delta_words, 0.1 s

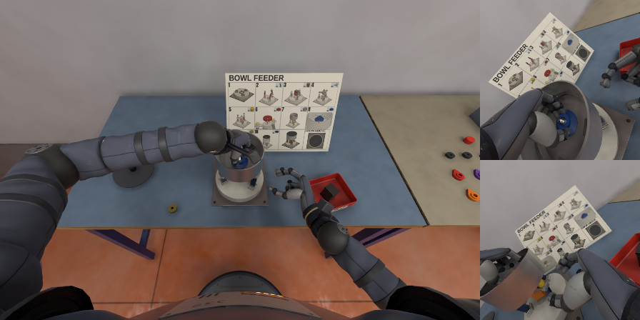R 112 556 312, -82 31 47, 50 1 87, 46, tips 15 17 124, 24 77 126, 6 77 125, -10 40 66, -21 39 59. L -1 529 379, 0 100 1, -49 0 -87, 24, tips 15 -26 124, 24 -65 126, 6 -65 125, -10 -43 56, -22 -42 51. Base. Head 0 55. Camera 680, 0 82 57, 100 0 0

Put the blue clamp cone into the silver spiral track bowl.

R right 0 close 1t500500500m500500500r500500499l500500500 L right 0 tipaway 0 close 1t500502500i500499500m500499500r500500500l500500500 B500500500
